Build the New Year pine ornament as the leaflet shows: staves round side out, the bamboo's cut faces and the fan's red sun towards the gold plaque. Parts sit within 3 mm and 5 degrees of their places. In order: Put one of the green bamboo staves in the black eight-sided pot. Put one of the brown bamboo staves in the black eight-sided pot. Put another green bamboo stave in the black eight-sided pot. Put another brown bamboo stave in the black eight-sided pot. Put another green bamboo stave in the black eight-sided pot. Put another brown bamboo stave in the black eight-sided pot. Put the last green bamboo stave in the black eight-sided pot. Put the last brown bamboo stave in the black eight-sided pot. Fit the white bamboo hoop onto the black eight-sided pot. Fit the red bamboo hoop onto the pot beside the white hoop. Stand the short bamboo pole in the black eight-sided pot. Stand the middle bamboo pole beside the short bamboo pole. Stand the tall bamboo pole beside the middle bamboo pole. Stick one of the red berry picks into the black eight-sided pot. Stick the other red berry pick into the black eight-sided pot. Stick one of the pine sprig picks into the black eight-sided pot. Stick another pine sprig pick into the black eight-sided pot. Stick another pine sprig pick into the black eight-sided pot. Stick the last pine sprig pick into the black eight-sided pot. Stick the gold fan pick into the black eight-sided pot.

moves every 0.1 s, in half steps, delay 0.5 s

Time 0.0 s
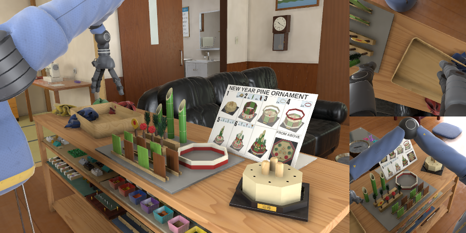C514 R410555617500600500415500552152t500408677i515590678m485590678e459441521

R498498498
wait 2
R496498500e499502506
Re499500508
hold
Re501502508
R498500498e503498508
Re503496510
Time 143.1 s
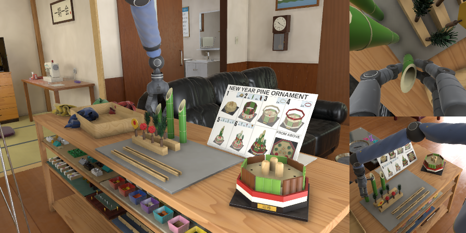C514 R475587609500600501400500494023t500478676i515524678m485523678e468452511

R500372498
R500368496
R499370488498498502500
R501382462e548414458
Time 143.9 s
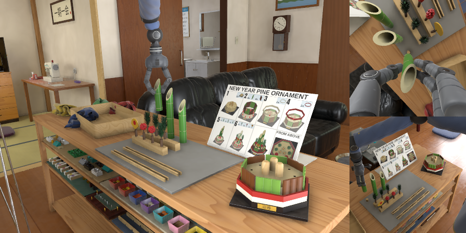C514 R475549608500600501400500494022t500478676i515524678m485523678e482423504

R517508372498492502500
R519514372496492502500
R521514374496492502500e561498396
R527514373498492502500e559496388
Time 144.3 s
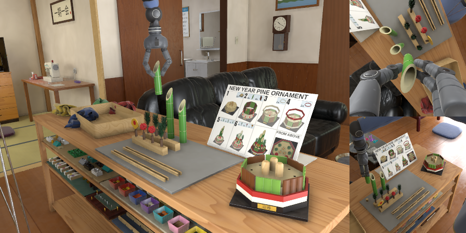C514 R477531592501600501400501491022t500478676i515524678m485523678e498410487

R535514374498492502500e554498385
R541516376498492500500e550504381
R546516380498492500500e542502384
R552516383498492500500
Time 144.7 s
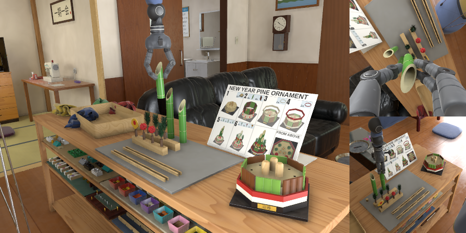C514 R482533565500600501401501485022t500478676i515524678m485523678e512409465

R558512384498490500500
R560512386498490500500
R563514388498492500500e520500382
R565514392498492500500
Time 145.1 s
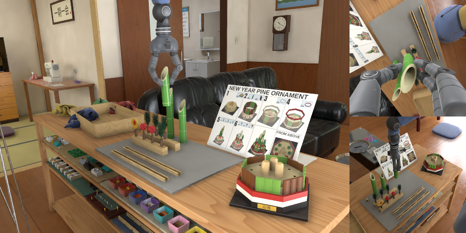C514 R489536542500600501402500480022t500478676i515524678m485523678e521409447

R569514394498492500500
R571514395498492500500e506508383
R575514397500492500500e500504386
R582512403500492498500e497506392
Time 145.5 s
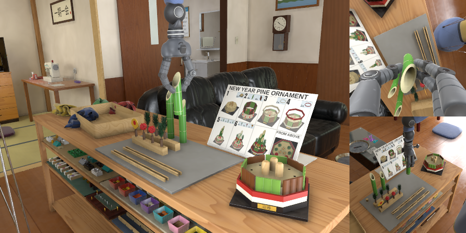C514 R502540517500600501404500473022t500478676i515524678m485523678e528409423

R586512406498492498500e493510402
R591512414498492498500e491506418
R593514416498492500500e490506427
R597510419500492500500e490510431
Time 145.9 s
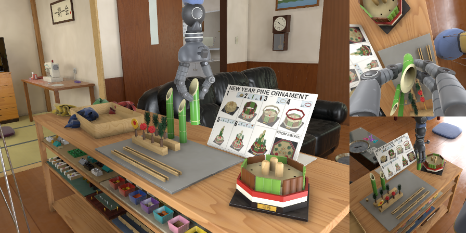C514 R517543495500600500406500467022t500478676i515524678m485523678e530410399

R602510423500492498500e490524435
R602512425500492498500e491532445
R596516425498494498500
R583518439500494498500
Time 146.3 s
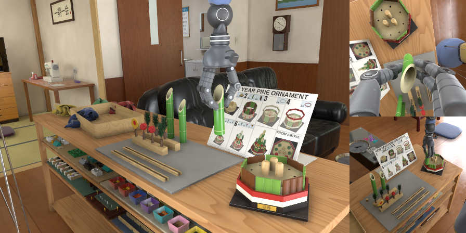C514 R538547473500600500408500461022t500478676i515524678m485523678e528411376

R562528452
R534530473500498496500
R511528489
R500516500
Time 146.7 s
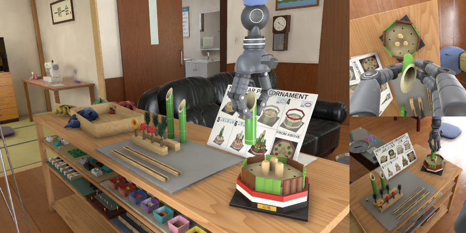C514 R560550456499600500411499455022t500478676i515524678m485523678e526415365

Rt500513496m500488496
R496498500500500500500
hold
hold
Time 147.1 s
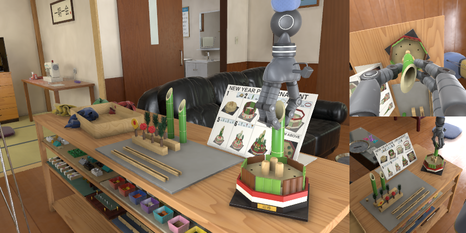C514 R572556448499600500412500453022t500478676i515524678m485523678e526418364

hold
hold
R494494501
hold
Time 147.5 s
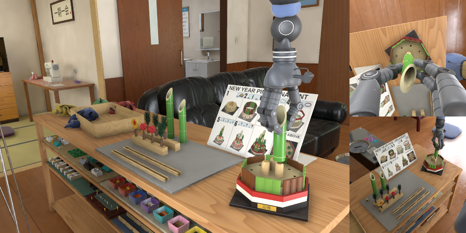C514 R572558448500600500412500453023t500478677i515523678m485523678e526419364

hold
hold
hold
hold
hold
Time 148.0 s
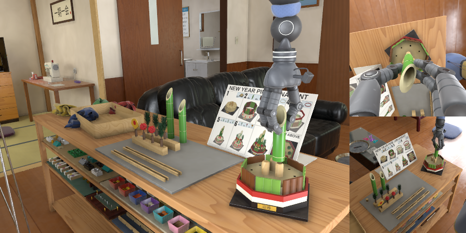C514 R572558448500600500412500453023t500478677i515523678m485523678e526419364

R500504496500502500500
R503512494500504502500
R503516494500504502500
R500514498
R498518500
R496522500
R496530500
R498532500e505516516
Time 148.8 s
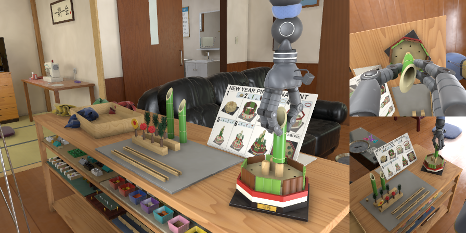C514 R573560447499600500411499455023t500478677i515523678m485523678e527420365

R498528500
R496518500
hold
R496500500
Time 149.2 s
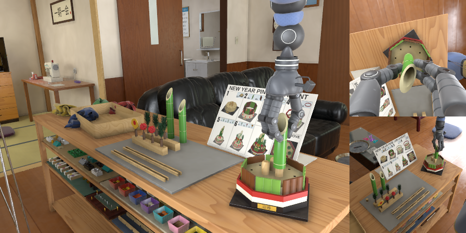C514 R573565447498600500411499455023t500478677i515523678m485523678e527423367

hold
hold
R498498500
hold
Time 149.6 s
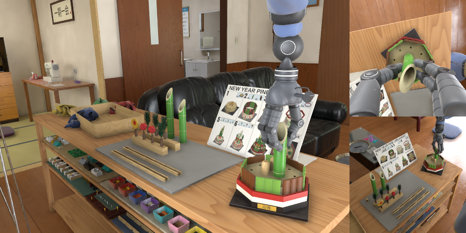C514 R573570447498600500411499455022t500478677i515523678m485523678e527424368

hold
hold
Rt500511496i500490497m500491497
Rt500505499i500496499m500496499
Rt500499500i500501500m500501500
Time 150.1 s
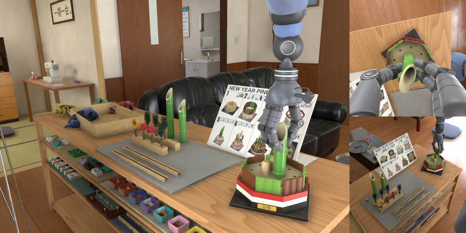C514 R573570447499600500411499455023t500478677i515523678m485523678e527424368

Rt500498500i500502500m500502500
Rt500497500i500503500m500503500
Rt500496500i500504500m500504500
Rt500490500i500509500m500508500
Rt500492500i500507500m500506500
Ri500503500
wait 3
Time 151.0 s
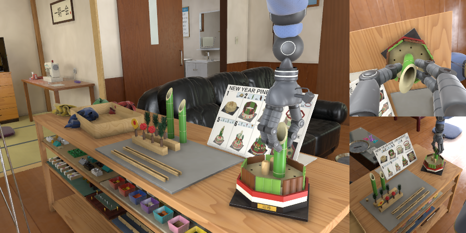C514 R573570447499600500411499455031t500473677i515528678m485527678e527424368

R496476498
R496450498
R496420500
R493406509t500499499i500502500m500502500
R477414540e501468510
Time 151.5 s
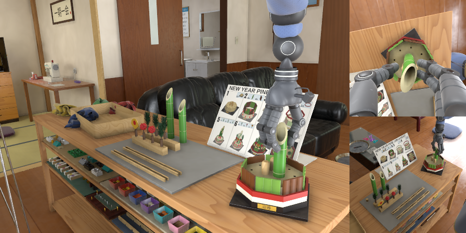C514 R573570447499600500411499455043t500466677i515532678m485532678e527424368

R458440576t500499500e510474541
R445472603e514490569
R439494612e515502583
R437504612e514512587
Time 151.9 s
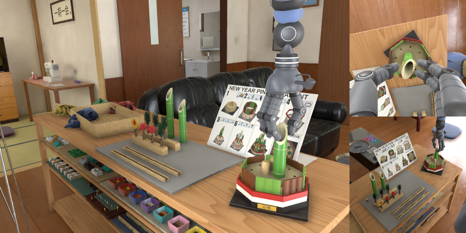C514 R573556447499600501411500455043t500466677i515532678m485532678e526419363

R438500614e512508587
R436504612e509508585
R436504612
R436502614
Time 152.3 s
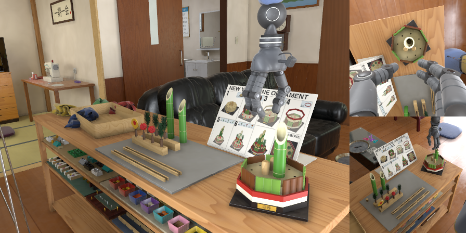C514 R564549463499600500411499455046t500465677i515534678m485534678e528414371

R436504614
R439502612502502498500e494514593
R439502612e490506597
R437502612
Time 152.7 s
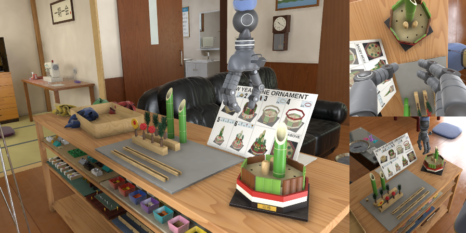C514 R552550486499600500411499455046t500465677i515534678m485534678e530416390

R436500614
R436508612
R440502614
R437504612e471514605
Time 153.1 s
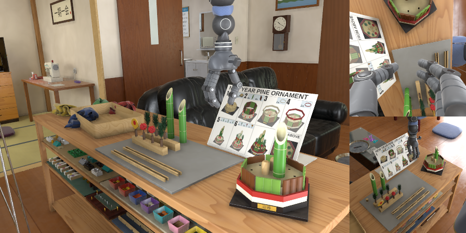C514 R537552513499600500410499456046t500465677i515534678m485534678e529418417

R436502612
R437500612
R439500610
R446504595
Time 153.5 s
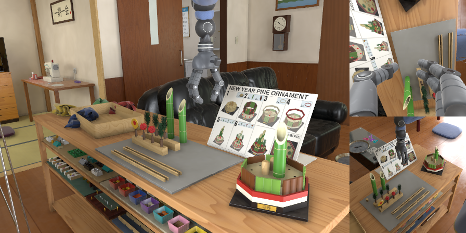C514 R526552534499600500410499456046t500465677i515534678m485534678e526421434

R455502578
R469500555e472506547
R479500538
R488498519
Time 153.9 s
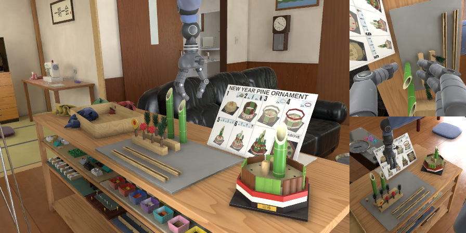C514 R513553558499600500410499456046t500465677i515534678m485534678e517423457

hold
hold
hold
hold
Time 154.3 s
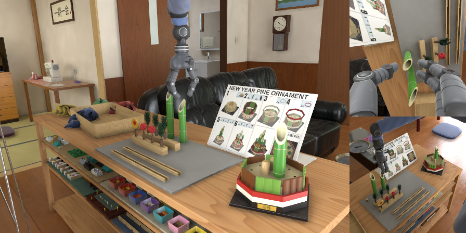C514 R505554574499600500410499456046t500465677i515534678m485534678e508426474

hold
hold
R498518498
R498540498
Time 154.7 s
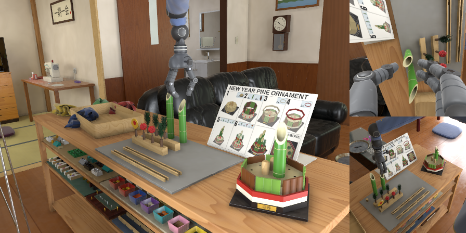C514 R504554575500600500410500456046t500465677i515534678m485534678e507426475

R498556498
R498558500
R498560500500500498500
R496558500
R496548500
R496532500
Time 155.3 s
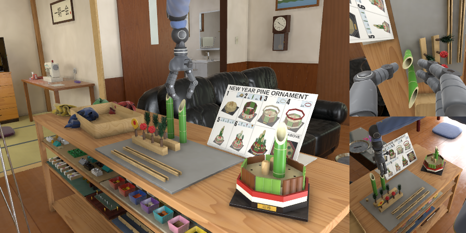C514 R504558574499600500410500456046t500465677i515534678m485534678e507429475

R498516500
hold
hold
Rt500505500i500496500m500496500
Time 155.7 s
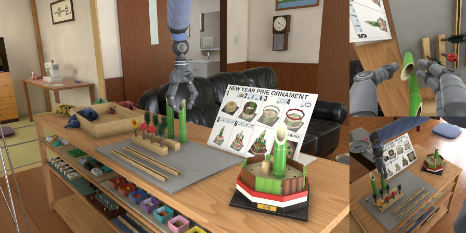C514 R504573574500600500410500456046t500465677i515534678m485534678e504439478

Rm500495500
Rt500505500i500495500
Rt500505500i500496500m500495500
Rt500505500i500496500m500495500
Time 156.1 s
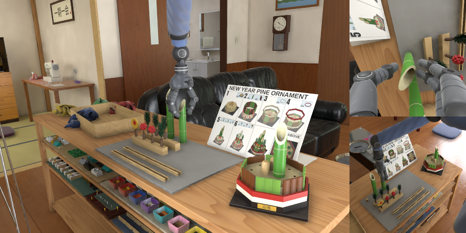C514 R504576575500600500410500456046t500465677i515534678m485534678e503441478

Rt500505500i500496500
Rt500505500i500496500m500495500
Rt500505500i500496500m500495500
Rt500502500i500496500
